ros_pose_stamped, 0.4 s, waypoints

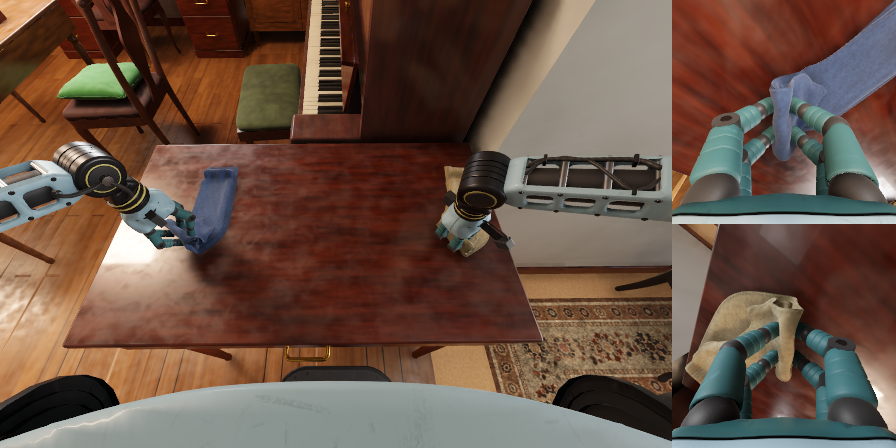R 427 -267 167, 13 -20 -97, -58 78 -24, 6, tips 18 -9 132, 19 14 133, -19 12 132, -19 -12 132. L 429 343 175, 9 -10 -99, 76 -64 13, 7, tips 19 9 132, 19 -14 132, -19 -12 132, -19 12 132. Base. Head 0 58. Camera 121 0 703, 53 0 -85, 0 -100 0
right_pose: {position: {x: 0.4269, y: -0.2674, z: 0.1668}, orientation: {x: -0.311, y: 0.943, z: -0.116, w: 0.032}}
right_gripper: {position: 0.0063}
right_thumb: {thumb_x: 0.0181, thumb_y: -0.0089, thumb_z: 0.1322}
right_index: {index_x: 0.0186, index_y: 0.0136, index_z: 0.1326}
right_middle: {middle_x: -0.0186, middle_y: 0.0117, middle_z: 0.1322}
right_ring: {ring_x: -0.0186, ring_y: -0.0122, ring_z: 0.1322}
left_pose: {position: {x: 0.4288, y: 0.3429, z: 0.1751}, orientation: {x: 0.905, y: 0.420, z: 0.021, w: 0.064}}
left_gripper: {position: 0.0071}
left_thumb: {thumb_x: 0.0186, thumb_y: 0.0094, thumb_z: 0.1321}
left_index: {index_x: 0.0186, index_y: -0.0139, index_z: 0.1325}
left_middle: {middle_x: -0.0186, middle_y: -0.0124, middle_z: 0.1318}
left_ring: {ring_x: -0.0186, ring_y: 0.0119, ring_z: 0.1316}
base: {forward: 0.0000, left: 0.0000, turn_left: 0.000}
head: {pan: 0.000, tilt: 1.013}

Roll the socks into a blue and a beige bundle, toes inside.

right_pose: {position: {x: 0.4508, y: -0.2814, z: 0.1836}, orientation: {x: -0.418, y: 0.908, z: 0.011, w: -0.010}}
right_gripper: {position: 0.0000}
right_thumb: {thumb_x: 0.0181, thumb_y: 0.0092, thumb_z: 0.1236}
right_index: {index_x: 0.0186, index_y: -0.0123, index_z: 0.1201}
right_middle: {middle_x: -0.0186, middle_y: -0.0136, middle_z: 0.1199}
right_ring: {ring_x: -0.0186, ring_y: 0.0132, ring_z: 0.1199}
left_pose: {position: {x: 0.4577, y: 0.3312, z: 0.1870}, orientation: {x: 0.851, y: 0.522, z: -0.038, w: -0.048}}
left_gripper: {position: 0.0000}
left_thumb: {thumb_x: 0.0185, thumb_y: 0.0024, thumb_z: 0.1294}
left_index: {index_x: 0.0186, index_y: -0.0020, index_z: 0.1291}
left_middle: {middle_x: -0.0186, middle_y: -0.0029, middle_z: 0.1285}
left_ring: {ring_x: -0.0186, ring_y: 0.0035, ring_z: 0.1291}
base: {forward: 0.0000, left: 0.0001, turn_left: 0.000}
